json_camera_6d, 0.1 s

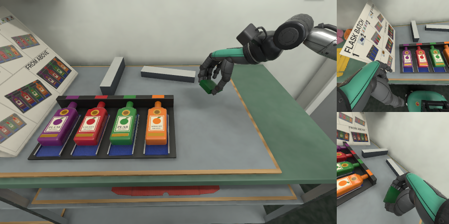R 121 -83 475, -29 72 63, -46 -68 57, 44, tips 15 17 124, 21 76 125, 4 76 126, -13 76 122, -28 73 110. L -391 29 228, 47 72 52, 37 38 -85, 59, tips 15 3 125, 15 -96 126, 6 -44 74, -10 -40 66, -21 -39 59. Base. Head -1 35. Camera 395, 0 -71 -70
{"right": {"position": [0.121, -0.083, 0.475], "rotation": [-0.840, 0.126, -0.528, -0.459, -0.684, 0.567], "gripper": 0.044, "thumb": [0.015, 0.017, 0.124], "index": [0.021, 0.076, 0.125], "middle": [0.004, 0.076, 0.126], "ring": [-0.013, 0.076, 0.122], "little": [-0.028, 0.073, 0.110]}, "left": {"position": [-0.391, 0.029, 0.228], "rotation": [0.806, -0.586, 0.088, 0.365, 0.375, -0.852], "gripper": 0.059, "thumb": [0.015, 0.003, 0.125], "index": [0.015, -0.096, 0.126], "middle": [0.006, -0.044, 0.074], "ring": [-0.010, -0.040, 0.066], "little": [-0.021, -0.039, 0.059]}, "base": [0.000, 0.000, 0.000], "head": [-0.020, 0.619]}

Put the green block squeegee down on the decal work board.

{"right": {"position": [0.148, -0.092, 0.503], "rotation": [-0.831, 0.226, -0.509, -0.518, -0.646, 0.560], "gripper": 0.029, "thumb": [0.017, 0.047, 0.116], "index": [0.021, 0.058, 0.122], "middle": [0.004, 0.068, 0.124], "ring": [-0.012, 0.071, 0.121], "little": [-0.027, 0.072, 0.109]}, "left": {"position": [-0.391, 0.029, 0.229], "rotation": [0.806, -0.586, 0.088, 0.365, 0.375, -0.852], "gripper": 0.059, "thumb": [0.015, 0.003, 0.125], "index": [0.015, -0.097, 0.126], "middle": [0.006, -0.044, 0.074], "ring": [-0.010, -0.040, 0.066], "little": [-0.021, -0.039, 0.059]}, "base": [0.000, 0.000, 0.000], "head": [-0.019, 0.618]}
